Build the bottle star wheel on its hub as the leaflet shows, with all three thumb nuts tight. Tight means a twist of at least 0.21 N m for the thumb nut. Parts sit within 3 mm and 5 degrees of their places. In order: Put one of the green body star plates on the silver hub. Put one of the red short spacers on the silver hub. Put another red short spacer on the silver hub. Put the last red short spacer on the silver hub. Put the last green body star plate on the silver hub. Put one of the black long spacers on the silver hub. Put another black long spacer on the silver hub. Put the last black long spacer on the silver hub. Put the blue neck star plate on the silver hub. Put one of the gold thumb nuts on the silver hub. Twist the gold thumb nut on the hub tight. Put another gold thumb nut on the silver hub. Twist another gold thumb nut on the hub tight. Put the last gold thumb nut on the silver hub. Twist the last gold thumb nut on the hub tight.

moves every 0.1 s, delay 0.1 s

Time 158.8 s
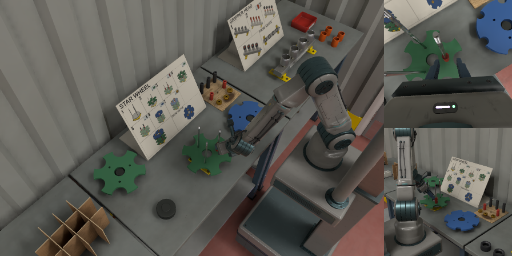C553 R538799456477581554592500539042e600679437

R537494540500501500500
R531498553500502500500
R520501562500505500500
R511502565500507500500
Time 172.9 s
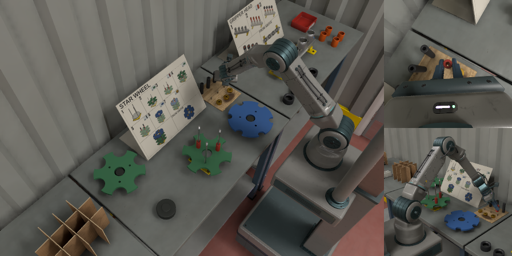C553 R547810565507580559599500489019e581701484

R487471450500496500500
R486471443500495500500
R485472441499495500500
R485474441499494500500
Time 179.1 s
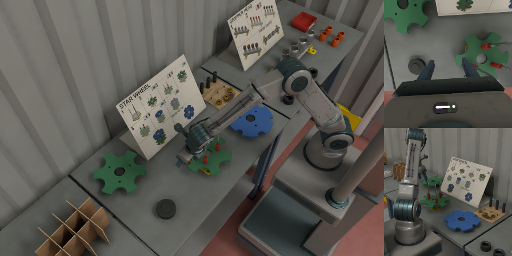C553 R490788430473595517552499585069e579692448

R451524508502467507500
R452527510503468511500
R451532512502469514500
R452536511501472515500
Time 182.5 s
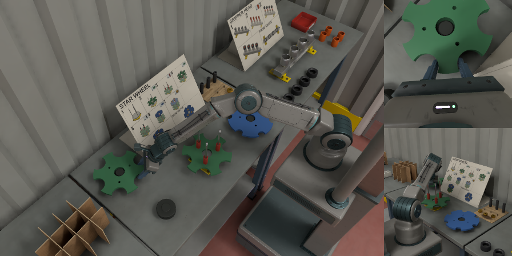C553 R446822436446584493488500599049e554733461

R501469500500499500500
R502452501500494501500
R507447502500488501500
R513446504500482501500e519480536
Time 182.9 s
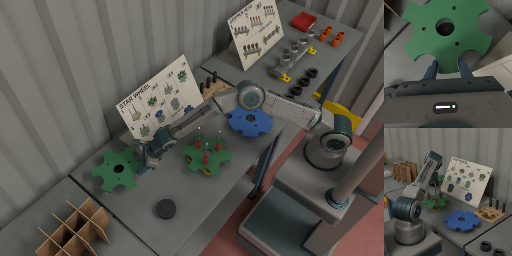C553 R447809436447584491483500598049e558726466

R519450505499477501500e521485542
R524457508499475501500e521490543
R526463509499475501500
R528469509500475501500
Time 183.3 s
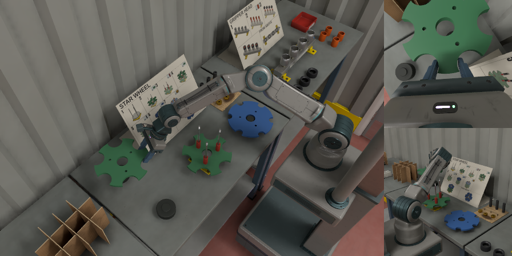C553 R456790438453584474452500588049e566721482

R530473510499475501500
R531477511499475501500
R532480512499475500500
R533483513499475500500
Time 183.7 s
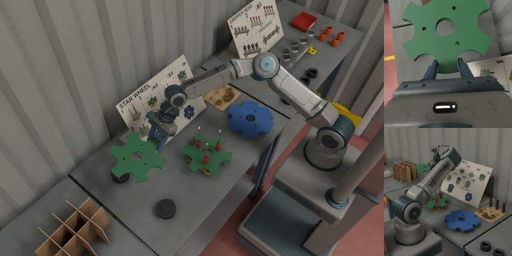C553 R468779443465584458424500565049e573722495

R533485514499475500500
R534486516499475500500
R535487516499475500500
R536489518499475500500e511510518
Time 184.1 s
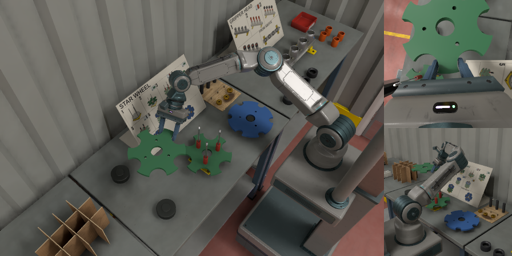C553 R482773449482584448406500533049e578724503

R537491521499475500500
R538493525499475500500
R539495528499475499500
R541500534499475499500
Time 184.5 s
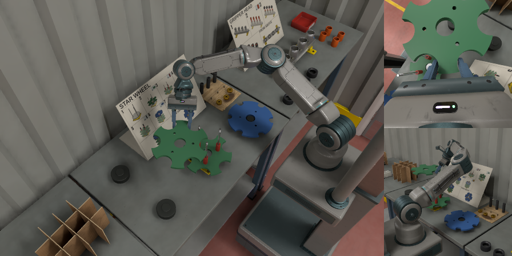C553 R495770457499584445400500502049e581726508

R540505538499477499500e516512520
R533513535499483500500e515513520
R523518526499489500500
R512513514
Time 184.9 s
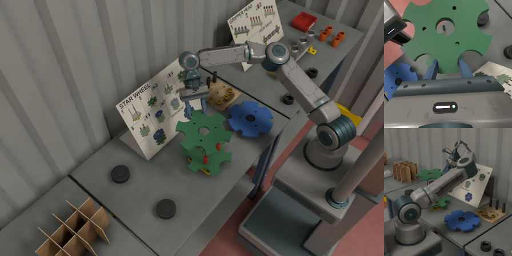C553 R512773473517584448405500469049e588730517

hold
R501500500
R500500500499500499500
hold
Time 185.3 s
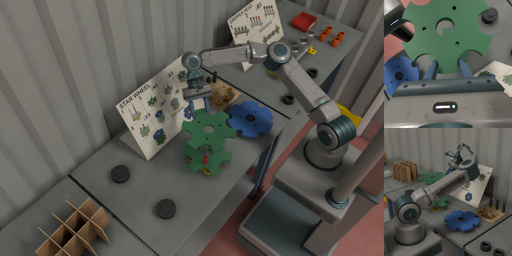C553 R514775475518584448406500467049e589731517

R500499500
hold
hold
hold
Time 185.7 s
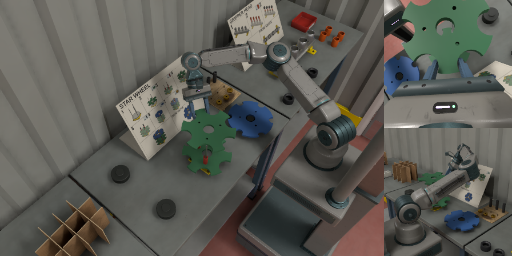C553 R513775475519583448406500466049e589731517

R500499499
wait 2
R501499500
hold
R501501500
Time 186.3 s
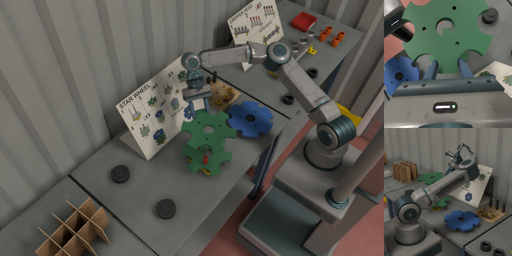C553 R514775475519583448406500466049e589731517

R501505500
R501508500
R501507501
R501506501
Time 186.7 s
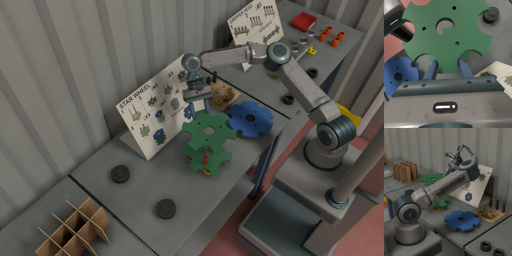C553 R514777475519583448406500466049e589732518

R500506500
R500512500
R500522500
R501531500
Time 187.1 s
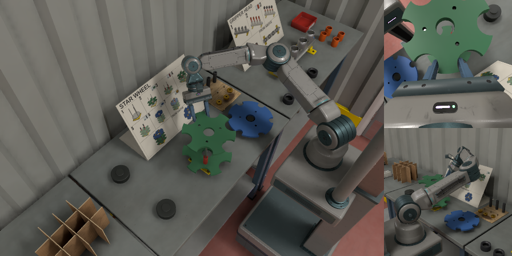C553 R514782475519583448406500467049e589735519

R500535500e499520506
R501537500e499522506
R500537500e499522505
R501531500
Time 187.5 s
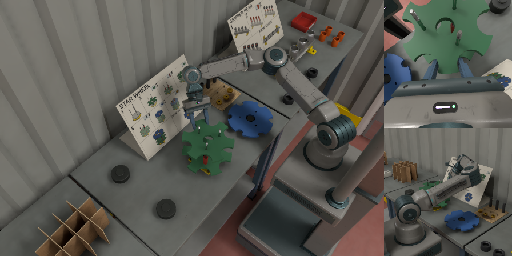C553 R514797475519583448406501467049e588743521

R501522499
R500512500
R500505500
hold
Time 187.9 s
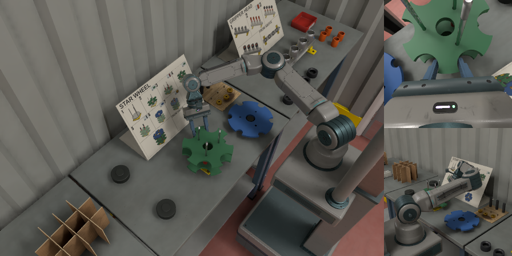C553 R514805475519583448406500467049e588746522

hold
R501501500501500500521
hold
hold
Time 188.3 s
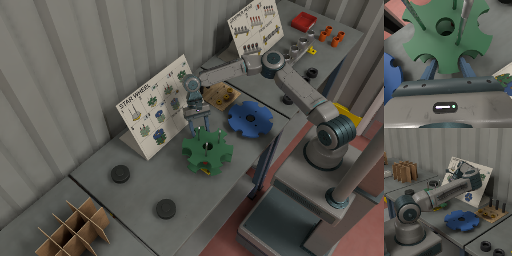C553 R514806475519584448406500466070e588746522

hold
R498494505
R495484513
R494476526501503500500
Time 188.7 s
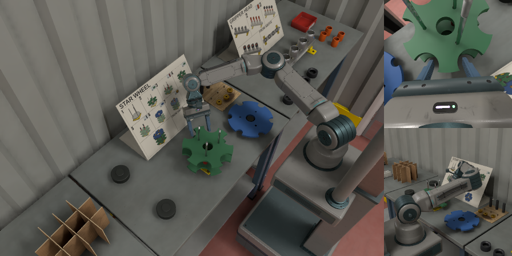C553 R513803477519583448406500467070e588745521

R497474539503508501500
R501476551506516502497
R505479560509523502500e532478513
R507483563512528501489e534477512
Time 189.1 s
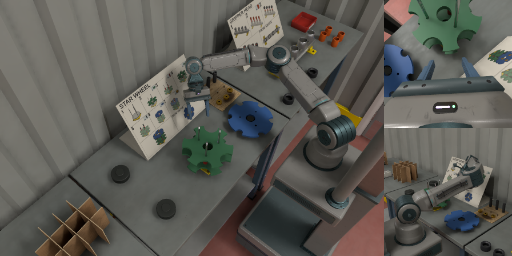C553 R513793497507588452401500487067e596737524

R508486561513530500500
R508490558513530499490
R509492557513530497500
R510494557512530496495
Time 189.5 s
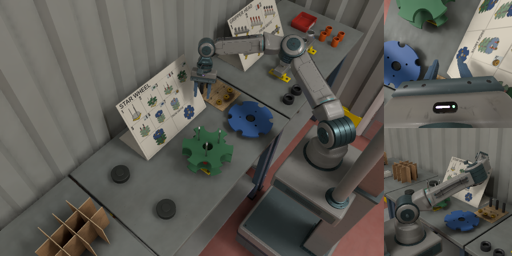C553 R516789521491595470405501530047e608727526

R511496557512530495500e509485497
R513499558511530493500e503491496
R514504560510531492500e496497496
R514511560509529492500e490504498
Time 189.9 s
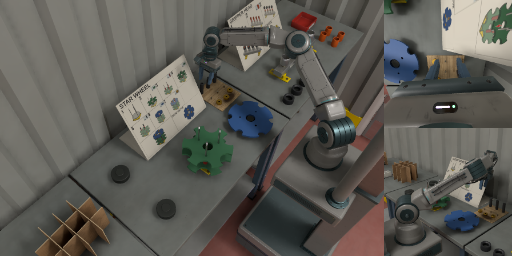C553 R521788546491599489427501568042e609723525

R514520557508526492500e486514501
R512528546506520493500
R508532527503512495500
R503526512502505498500
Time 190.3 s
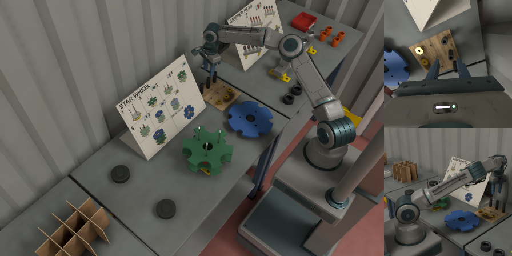C553 R526798565499600498450501587042e604729526

R501514503501502499500
R500503500
hold
hold
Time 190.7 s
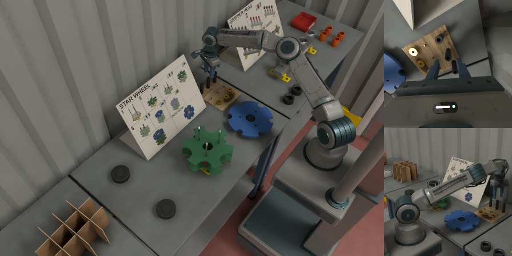C553 R526802565500600499452501587042e603731526

hold
R500511500
R500521500
R500526500
R500522501
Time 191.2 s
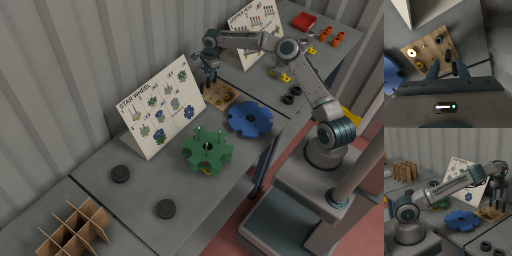C553 R526807565500600499451501587042e603734527

R501519500
R500517500
R500511500
hold
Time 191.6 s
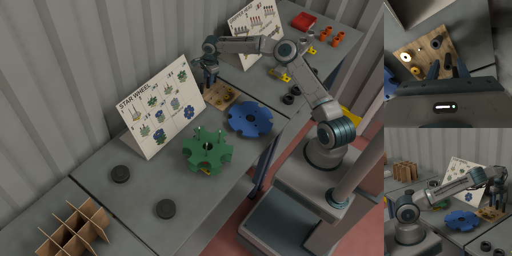C553 R526815566500600499452501587042e602737528

hold
hold
R500500500500500500460
R500500500500500500460
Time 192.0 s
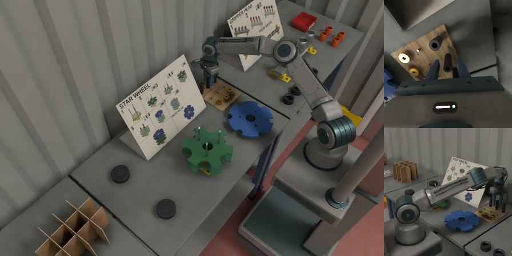C553 R526815566500600499451500587033e602737528

R500499500500500500467
hold
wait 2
R500486500
R500472498e505488498
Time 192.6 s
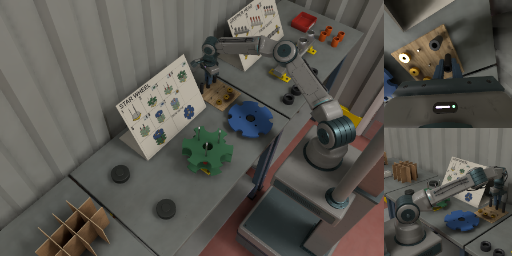C553 R526815566500600499451501587018e602736527

R499459491500502500500
R498456480500505500500
R494455464500510500500
R492457451500515500500
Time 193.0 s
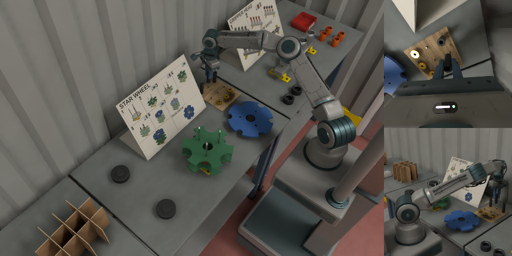C553 R525798560500600500456500590018e605724524

R491462443499520500500e504463480
R491467440499523500500e502465478
R491470438499525500500e499467475
R490471437500527500500e496467472
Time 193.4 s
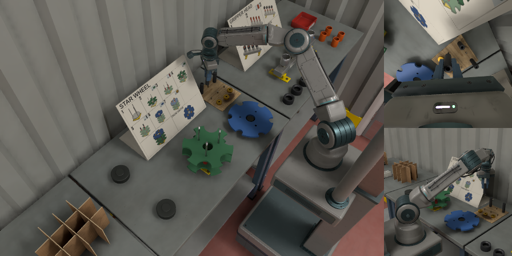C553 R522783537499600500484500599018e606708514

R490474436500527500500
R489476435499527500500
R490478435499527500500
R490479435499526500500e491479468
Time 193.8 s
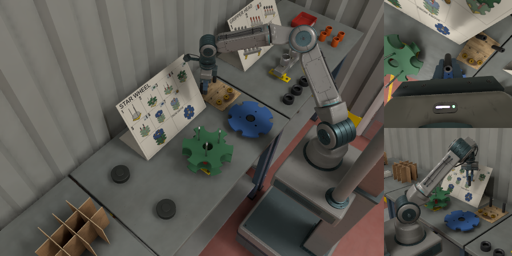C553 R518772510499600500522500598018e604696501

R490481434500524500500e490483469
R490483434500522500500
R490486434499518500500
R490489437499514500500
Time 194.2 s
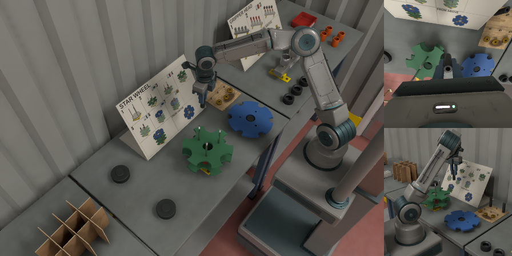C553 R514765482499600501553500585018e600689488

R492496450
R494503466500503500500
R498504483
hold
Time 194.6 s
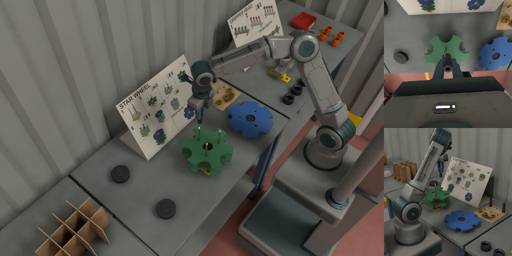C553 R511764463500600500561500579018e595688481

R500500500
hold
hold
hold
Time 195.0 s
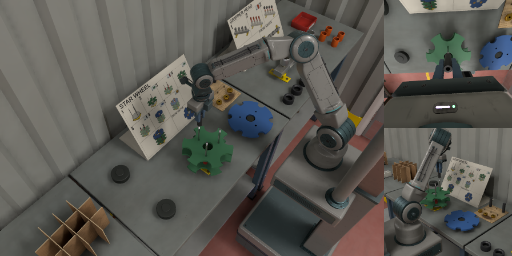C553 R511764463500600500561500579018e595688481

hold
R500500501
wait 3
R500502500
R499504500
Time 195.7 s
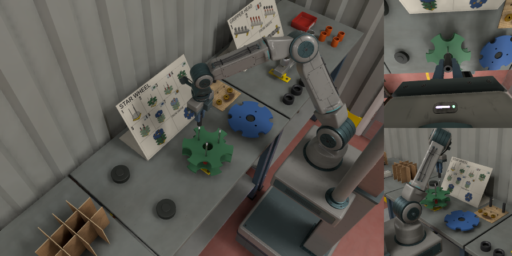C553 R511764463500600500561500579018e595689481

R500506500
R500506500
R500506500e499503505
R500508500
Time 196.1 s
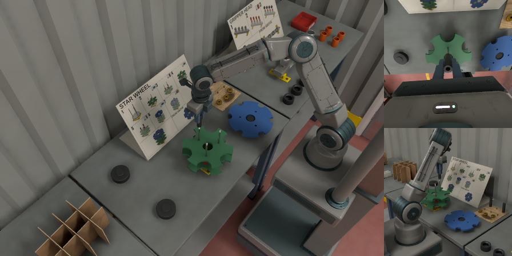C553 R511767463500600500561500579018e595689482

R501516500
R501524500
R500532500
R500537500499500500500
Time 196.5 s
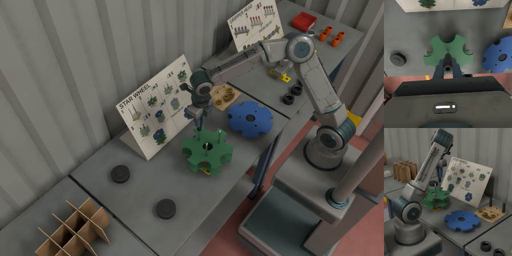C553 R511776463500600500561500579018e592692483

R500536500
R500531500
R500522500e493509505
R500514500e496506505
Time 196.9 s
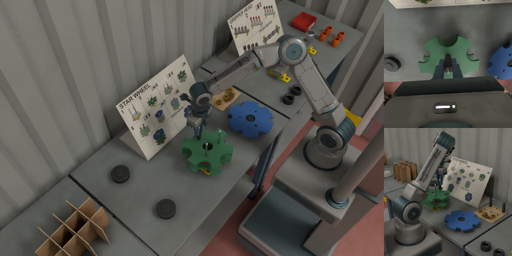C553 R511789463500600499561501579018e588696485

R501506500
hold
hold
hold
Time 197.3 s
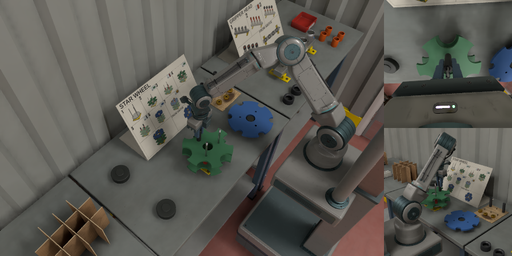C553 R511791463500600499561501579018e588696486

R500500500500500500524
hold
hold
hold
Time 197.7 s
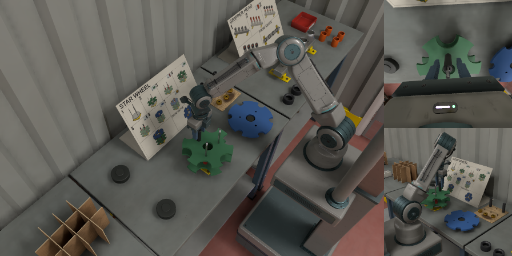C553 R511791463500600499561501579042e588697486

R500498500
R500487501
R500473501
R501464504
R502463509500501500500
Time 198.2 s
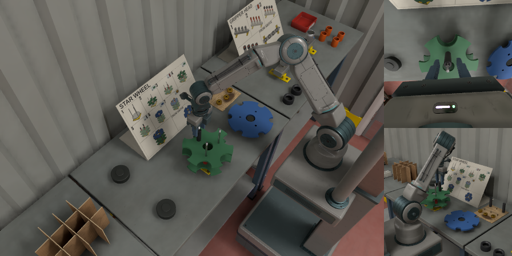C553 R511782464499600500561501579042e591693484

R505469525501504501500e518490503
R509477542502508502500e522491508
R512488557503512503500e523492511
R514497564503516503500
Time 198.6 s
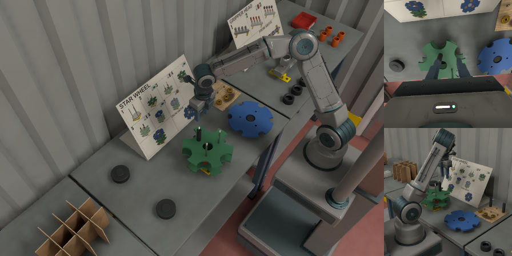C553 R514772479497600502569501572042e600689487

R514505566504518503500
R515510567505520503500
R514513567506521503500
R514514567507522503500e508504513
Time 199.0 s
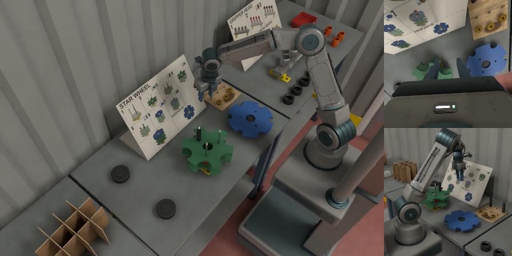C553 R520775507494599510586500550042e605688491

R515516566507522503500
R516518566507522503500
R515519565507521502500
R514520565507520501500
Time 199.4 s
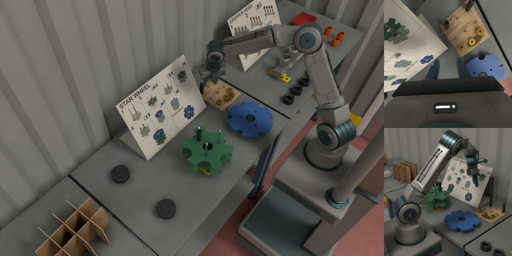C553 R525782534495598521598500521042e606692497

R515522564506519501500e493520520
R515524563506517501500e493524522
R515526561505514500500e492527523
R513527557504511499500e491529523
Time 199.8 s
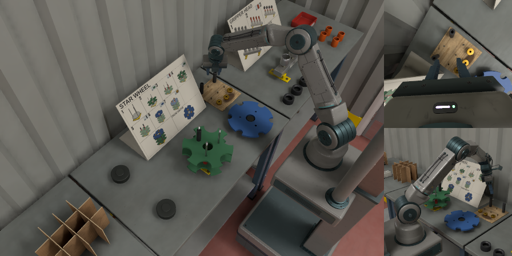C553 R532792561501596529600500496042e602702506

R510526545503506500500e493526520
R507523530e496520515
R503514514501500500500e498512508
hold
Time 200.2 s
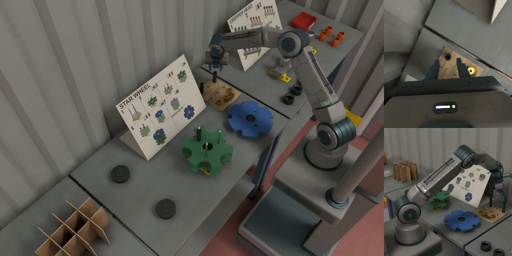C553 R535801575503595531600500491042e600710513

hold
hold
R500500500
hold
R500506501
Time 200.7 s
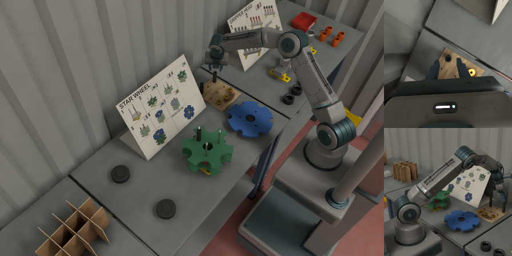C553 R535802575503595531600500491042e600711513

R500516502
R500523503
R501523504
R501520504
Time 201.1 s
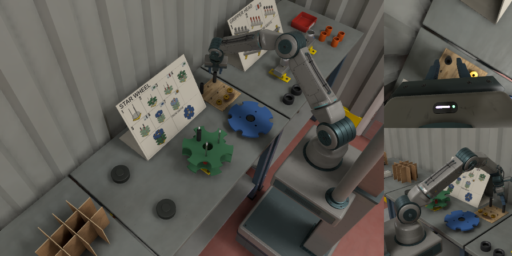C553 R535810576503595531600500491042e598715514

R501518503
R500514502
hold
hold
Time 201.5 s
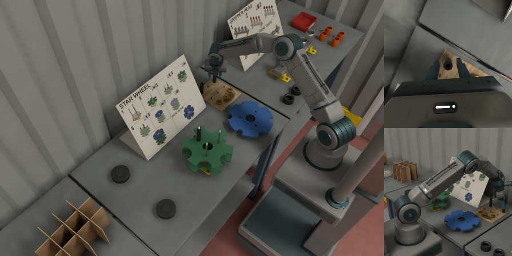C553 R535815577503595531600500491042e597718516

hold
hold
R500500500500500500460
R500500500500500500460
R500500500500500500467
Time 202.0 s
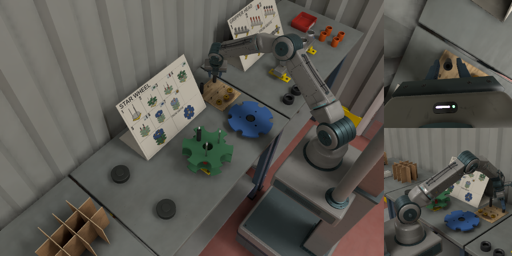C553 R535815577503595531600500491020e597718516

hold
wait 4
R500487500
R500474498
R500467489e509480492
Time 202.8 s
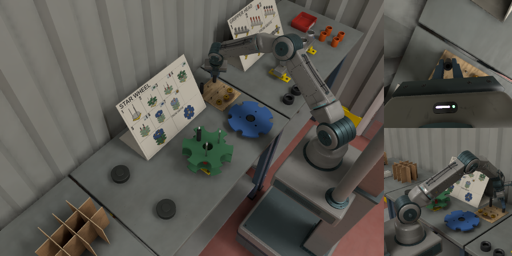C553 R535812577503595531600500491019e598715514

R500470477
R499471461
R497470447
R497470439
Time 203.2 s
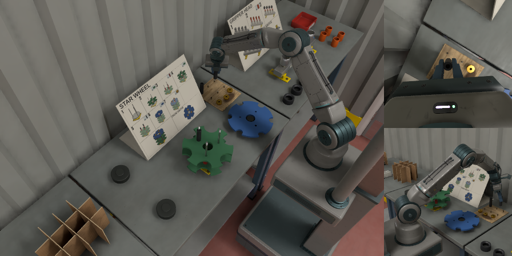C553 R535799565503595531600500491019e602702506

R498472438499501500500
R498474437e508470467
R498474436e509473467
R498474436500501500500e508475466
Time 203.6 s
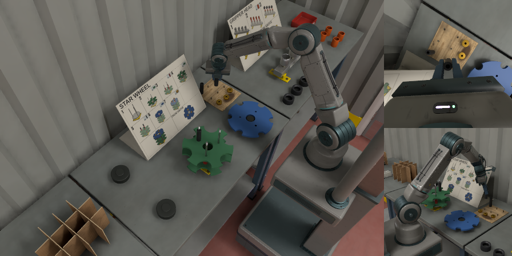C553 R534788540503595531600501490019e605689491

R498475436
R498476436499501499500
R498477436499501499500
R497477435
